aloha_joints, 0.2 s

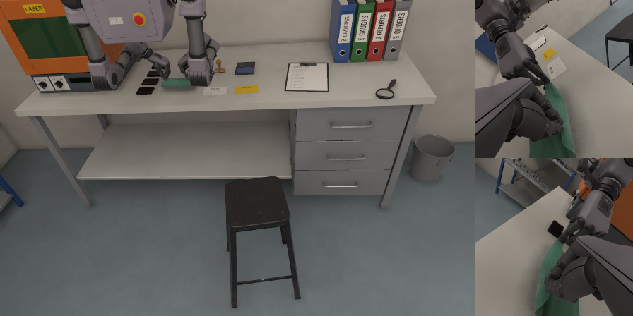R joints -8 -4 102 -147 92 94, 323 -49 957, 0 0 -100, 5 100 0, 0, tips 14 41 124, 20 48 125, 5 42 122, -12 43 56, -28 40 51. L joints -9 2 103 -141 90 97, 321 79 957, 0 0 -100, -10 100 0, 0, tips 14 -43 124, 21 -50 125, 5 -44 124, -12 -43 56, -28 -40 51. Torso joints 643. Base. Camera -1213 -550 1773, 73 14 -67, 10 -99 -9
[-0.152, 0.037, 1.801, -2.464, 1.567, 1.699, 0.00, 0.014, -0.043, 0.124, 0.021, -0.050, 0.125, 0.005, -0.044, 0.124, -0.012, -0.043, 0.056, -0.028, -0.040, 0.051, -0.135, -0.062, 1.784, -2.557, 1.606, 1.649, 0.00, 0.014, 0.041, 0.124, 0.020, 0.048, 0.125, 0.005, 0.042, 0.122, -0.012, 0.043, 0.056, -0.028, 0.040, 0.051, 0.643, 0.000, 0.000, 0.000]

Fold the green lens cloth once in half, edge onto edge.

[-0.152, 0.037, 1.800, -2.464, 1.567, 1.699, 0.00, 0.020, -0.077, 0.106, 0.019, -0.029, 0.116, 0.005, -0.031, 0.115, -0.012, -0.043, 0.056, -0.027, -0.040, 0.051, -0.134, -0.059, 1.783, -2.555, 1.607, 1.650, 0.00, 0.020, 0.075, 0.106, 0.019, 0.030, 0.117, 0.005, 0.032, 0.115, -0.012, 0.042, 0.056, -0.027, 0.039, 0.052, 0.643, 0.000, 0.000, 0.000]
